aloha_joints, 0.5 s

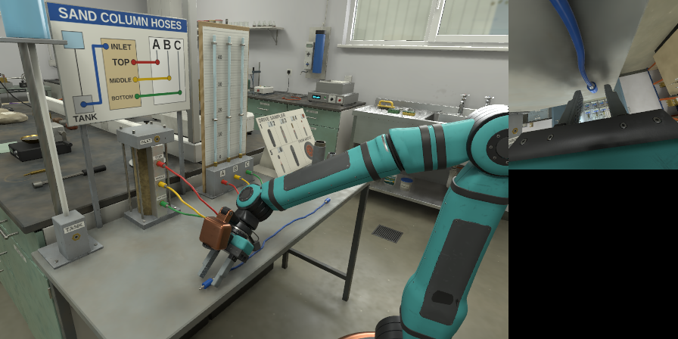R joints -17 -10 131 60 58 -106, 483 298 843, 2 77 -64, -100 2 0, 41. Base. Camera 26 725 1371, 57 -74 -36, -78 -62 4
[-0.294, -0.173, 2.289, 1.047, 1.004, -1.848, 0.37, 0.000, 0.000, 0.000]

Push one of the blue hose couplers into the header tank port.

[-0.293, -0.165, 2.302, 1.057, 0.994, -1.869, 0.37, 0.000, 0.000, 0.000]
